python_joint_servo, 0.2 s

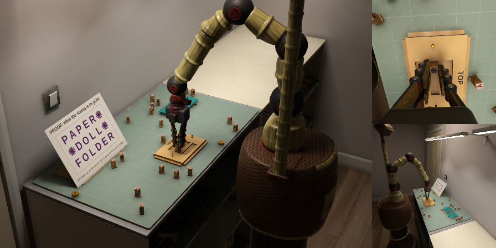R joints -9 1 50 100 0 30 -80, 467 72 974, -1 0 -100, 100 -1 -1, 15. Torso joints 329. Base. Camera -510 1759 2228, 42 -75 -51, -87 -49 0
arm.servo_j([-0.160, 0.016, 0.868, 1.747, 0.004, 0.517, -1.401])
arm.gripper.move(0.015)
torso.move(0.329)
base.move(0.000, 0.000, 0.000)

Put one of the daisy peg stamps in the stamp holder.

arm.servo_j([-0.162, 0.022, 0.871, 1.743, 0.004, 0.511, -1.399])
arm.gripper.move(0.010)
